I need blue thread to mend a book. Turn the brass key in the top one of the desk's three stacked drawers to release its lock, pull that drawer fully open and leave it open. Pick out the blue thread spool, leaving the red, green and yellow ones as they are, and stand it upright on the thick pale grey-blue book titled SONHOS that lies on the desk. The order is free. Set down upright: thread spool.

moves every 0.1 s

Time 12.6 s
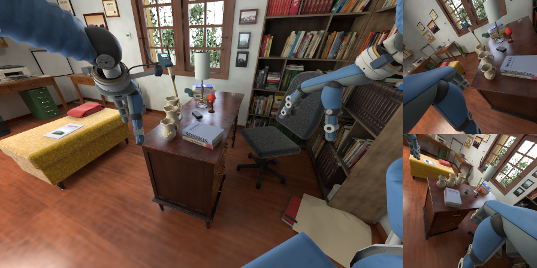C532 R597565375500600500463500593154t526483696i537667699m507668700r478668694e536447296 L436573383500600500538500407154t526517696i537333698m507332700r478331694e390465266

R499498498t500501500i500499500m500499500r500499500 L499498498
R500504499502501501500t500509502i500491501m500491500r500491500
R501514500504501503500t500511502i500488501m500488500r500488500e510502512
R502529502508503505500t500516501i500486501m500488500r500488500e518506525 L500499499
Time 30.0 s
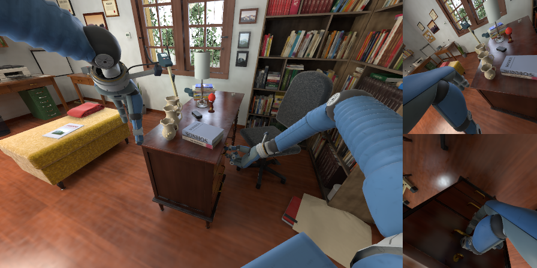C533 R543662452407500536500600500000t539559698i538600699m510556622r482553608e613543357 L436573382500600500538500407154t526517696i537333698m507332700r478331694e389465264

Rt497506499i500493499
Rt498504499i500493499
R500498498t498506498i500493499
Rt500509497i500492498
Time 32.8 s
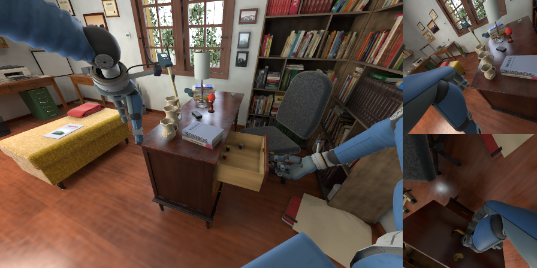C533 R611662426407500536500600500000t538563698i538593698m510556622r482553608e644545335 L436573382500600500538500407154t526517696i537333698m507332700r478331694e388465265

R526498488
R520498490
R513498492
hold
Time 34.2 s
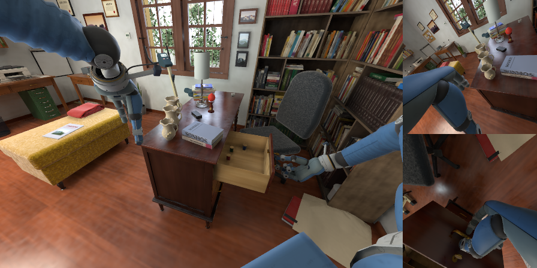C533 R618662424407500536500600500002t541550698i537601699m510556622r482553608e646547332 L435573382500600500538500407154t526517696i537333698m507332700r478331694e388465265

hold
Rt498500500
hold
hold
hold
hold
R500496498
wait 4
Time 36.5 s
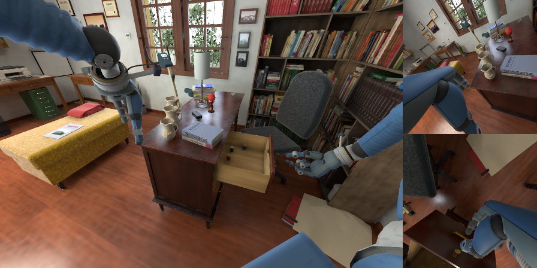C533 R632651420410516540516599497002t537550698i537600699m510556622r482553608e642528333 L435573382500600499538500407154t526517696i537333698m507332700r478331694e387466265

R489453509498502485500
R486445511498503482500
R484439512498504480500e443424508
R484438512497504479500e439428505
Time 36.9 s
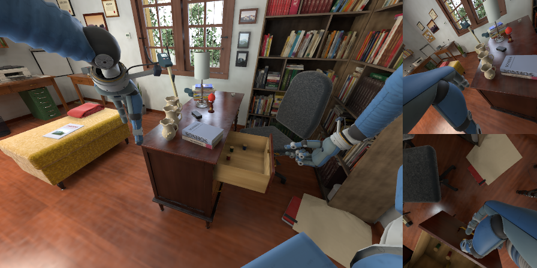C533 R629637424416533544534594494002t537550698i537600699m510556622r482553608e628505337 L436573382500600499538499407154t526517696i537333698m507332700r478331694e388466265

R486444510497503481500e440441504
R487453509498502484500e444456506
R490464507499502489500
R492474505499501492500
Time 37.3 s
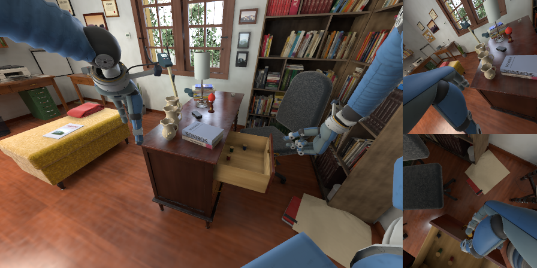C533 R626624427425548546550586490002t537550698i537600699m510556622r482553608e611486337 L436573382500600499538500407154t526517696i537333698m507332700r478331694e388466265

R495483503
hold
hold
hold
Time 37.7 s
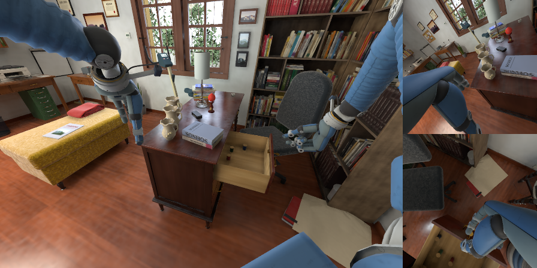C533 R625621427427551545552585490002t537550698i537600699m510556622r482553608e605483337 L436573382500600500538500407154t526517696i537333698m507332700r478331694e388465265

hold
hold
hold
R498498499
hold
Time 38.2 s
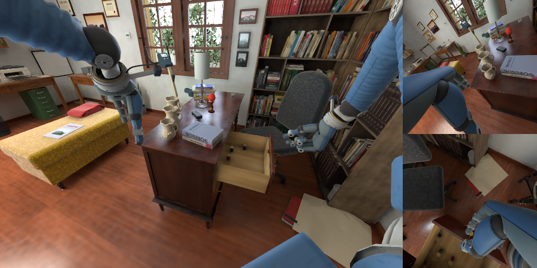C533 R625621428426550545552585490002t537550698i537600699m510556622r482553608e605483337 L436573382500600500538500407154t526517696i537333698m507332700r478331694e388465265

hold
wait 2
Rt500498501i500503502
Rt497484503i498520504m500502500
Rt494463504i495538504m501507499r500503500
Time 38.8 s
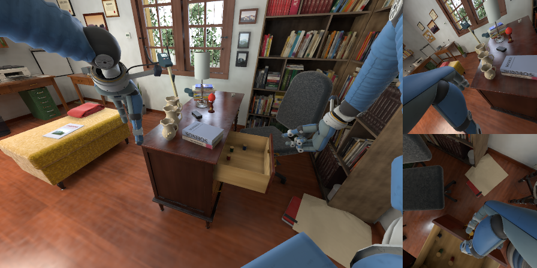C533 R625621428426550545552585490018t535541701i536613703m510557622r482553608e605483337 L436573382500600500538500407154t526517696i537333698m507332700r478331694e388466265

Rt492444499i493554498m501509501r500507500
Rt493454496i492541495m501509501r499510499
Rt495468494i494527494m500507499r499508499
Rt498486496m500505497
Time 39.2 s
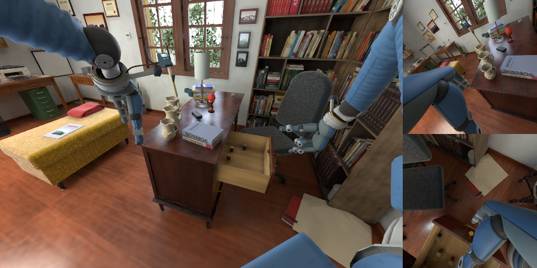C533 R625621428426550545552585490105t527486697i527664698m511568621r481564607e605483337 L436573382500600500538500407154t526517696i537333698m507332700r478331694e388466265

hold
hold
Ri500501500
R495496500500500498500t500513502i500486502
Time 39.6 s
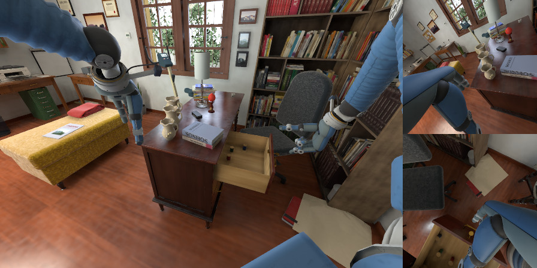C533 R625621428426550545552585490109t527483696i526667698m511570620r481565607e605483337 L436573382500600500538500407154t526517696i537333698m507332700r478331694e388466265

R487491504500501495500t500518502i500489502
R475483509499502491500t500516501i500491501e460487507
R461474515498504486500t500510500i500491500e443477503
R448470519497505481500t500511500i500488500e426474502
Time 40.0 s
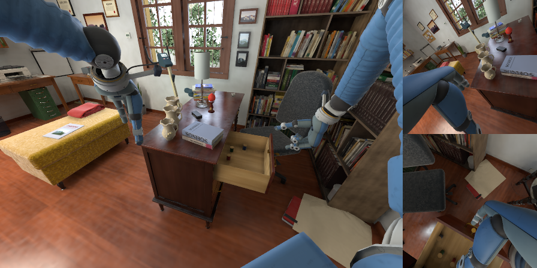C533 R619618430431556546557581488083t527502698i527652700m511570620r481565607e596478337 L436573382500600500538500407154t526517696i537333698m507332700r478331694e388465265

R439470523497505478500t500513500i500488500e408478504
R433477526497505476500t500511500i500488500e394490509
R431489527497505475500t500509500i500488500e384507514
R430504528497506475500t500509500i500488500e382525518
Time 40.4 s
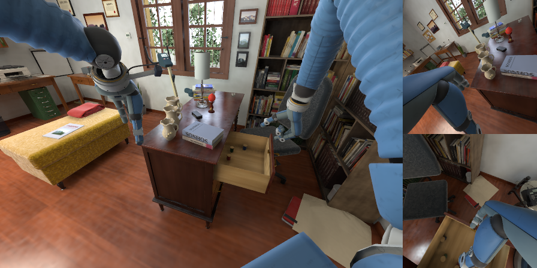C533 R600612439453574548577561480059t527517698i527633700m511570620r481565607e567471337 L436573382500600500538500407154t526517696i537333698m507332700r478331694e389466265

R433519529498506475500t500509500i500488500e385544520
R439531532498505477500t500509500i500488500e394561523
R451543535498504479500t500509500i500490500e406579527
R465552537499504482500t500508500i500495500e425590530
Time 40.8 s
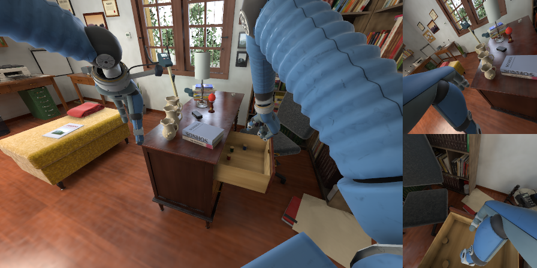C533 R586620448473584547587542474043t527527698i527621700m511570620r481565607e533485343 L436573382500600500538500407154t526517696i537333698m507332700r478331694e390465265

R480558538500503485500t500500499i500497500
R491560538500502488500t500507499i501489499m500500497r500500497
R498559537501502489500t500502500i500498500m499500500r501500500
R501554535501501490500i499501500m500500501r500500501
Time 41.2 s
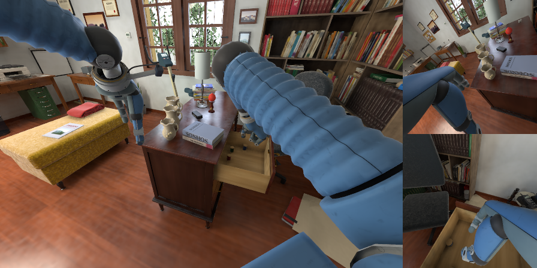C533 R582639460488588545591528470033t527533698i528613699m511570618r481565605e520513352 L437573382500600500538500407154t526517696i537333698m507332700r478331694e390465265

R502547530501501492500
R502538524501501493500
R502528518
R502518512502500497500
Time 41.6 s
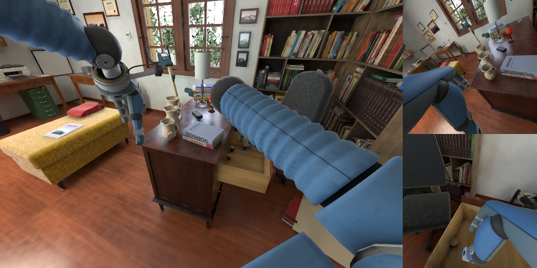C533 R583653469496590544593520468036t527532698i527617700m511570620r481565607e519533357 L437573382500600500538500407154t526517696i537333698m507332700r478331694e390465264

hold
R501502502
hold
hold
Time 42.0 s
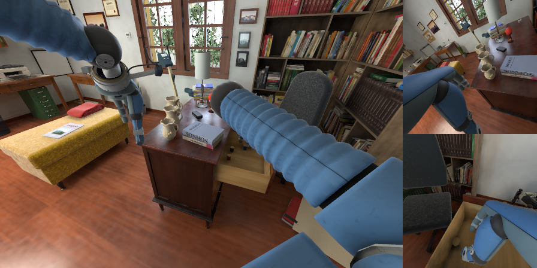C533 R584656471497589546593519468036t527532698i527617700m511570620r481565607e520537358 L437573382500600500538500407154t526517696i537333698m507332700r478331694e389465264

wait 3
R501497499
hold
hold
R502504504t500506500i501495500
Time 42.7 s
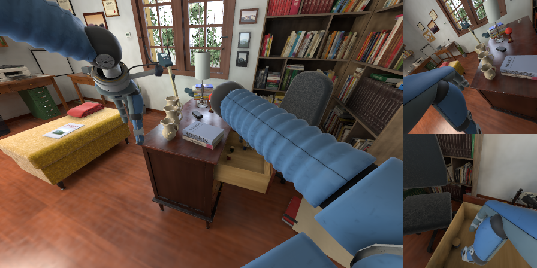C533 R584656471497589546593519468036t527532698i527617700m511570620r481565607e520537358 L437573382500600500538500407154t526517696i537333698m507332700r478331694e390465264

R502511509
R504520515t500502500i500499500
R504525519t500505499i500496499m500500499r500500498
R504526519t500501500i500498500m499500500r501500500
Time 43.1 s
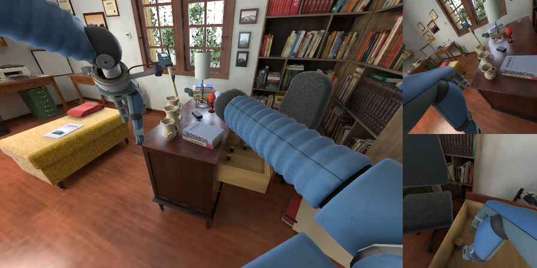C533 R585660475498589545593519468029t527537698i527614700m511570620r481565607e525544361 L437573382500600500538500407154t526517696i537333698m507332700r478331694e390465265

R504524517t500504500i500496500m500500499r500500499
R503522515t500506499i500494499m500500495r500501496
R503521514t500499500i499500500m500500501r500500501
R502518512
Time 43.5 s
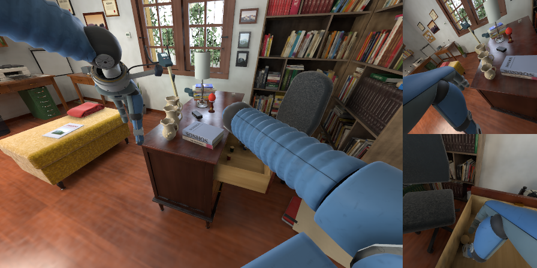C533 R586669481498589545593518468021t527542697i528608699m511570616r482565604e532556363 L437573382500600500538500407154t526517696i537333698m507332700r478331694e389465264

R502515509
R501508505i500501500
hold
R500499499501500500500
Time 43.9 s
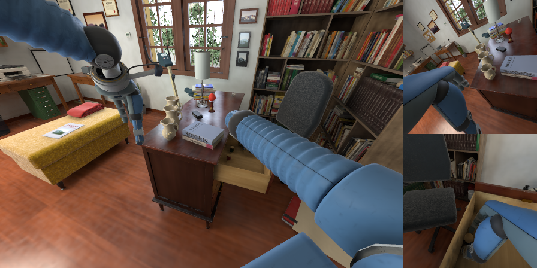C533 R586674484498589545593519468027t527539698i527612700m511570620r482565607e537562364 L437573382500600500538500407154t526517696i537333698m507332700r478331694e389465264

hold
hold
hold
Rt500504500i500497500
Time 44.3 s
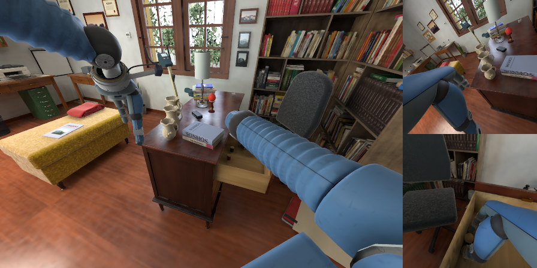C533 R587674484498589546593519468027t527539698i527612700m511570620r482565607e537562364 L437573382500600500538500407154t526517696i537333698m507332700r478331694e389465264

Ri500496500
Rt500504500i500496500
Rt499504500i500496500
Ri500496500
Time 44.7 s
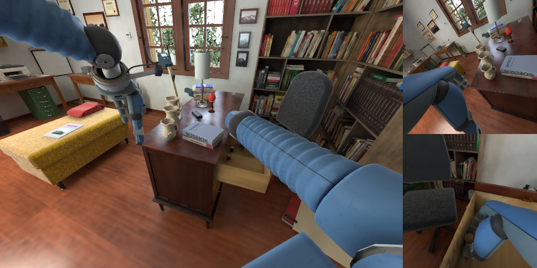C533 R587674484498589546593519468020t527543698i528609700m511570620r482565607e537562364 L437573382500600500538500407154t526517696i537333698m507332700r478331694e389465264

Rt500503500i500495500
Rt500503500i500495500
Rt500504500i500495500
Ri500495500
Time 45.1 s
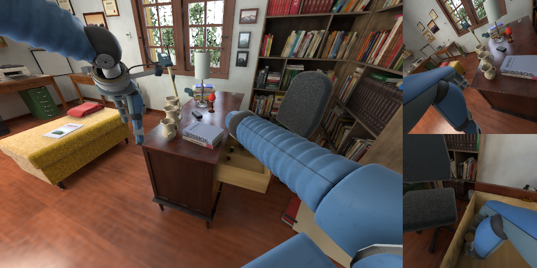C533 R587674484498589546593519468013t526547698i528603700m511570620r482565607e537562364 L437573382500600500538500407154t526517696i537333698m507332700r478331694e389465264

Rt500504500i501495500
Rt500504500i501495500
Rt500502499i500498499m500500499r500500499
Rt501505498i501494498m500500496r500500496
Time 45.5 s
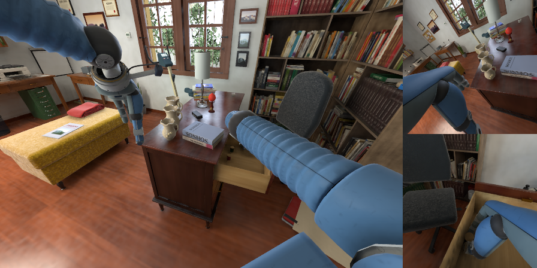C533 R587674484498589546593519468010t526549698i529600700m511570620r482565607e537562364 L437573382500600500538500407154t526517696i537333698m507332700r478331694e389465264

Rt501509497i501490497m500499495r500500495
Rm500499495r500500495
Rt501509498m500500495r500500495
Rm500500495r500500495
